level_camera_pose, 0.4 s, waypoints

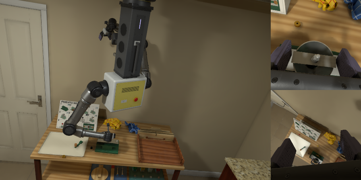R -234 318 1738, -36 81 46, 75 -4 66, 94. L -74 1148 1398, -1 56 83, 100 0 2, 94. Base. Camera 1315, 7 42 91, 99 -16 0
R442580685464581546575496566094 L481787599499556583600500502094 B500500500

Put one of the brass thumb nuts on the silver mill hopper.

R442579685 L479775603498563577598484515094
